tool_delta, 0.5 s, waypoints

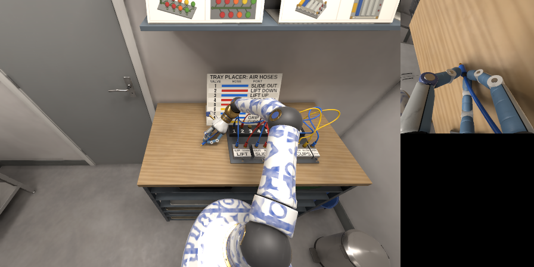R 41 708 546, -58 76 -30, 67 65 35, 9, tips 0 -21 147, 7 4 147, -8 5 147. Base. Head 0 50. Camera 738, 0 77 64, 100 0 0

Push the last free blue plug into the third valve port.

R500500500500500500494t500508500i500500500m500500500 B500500500
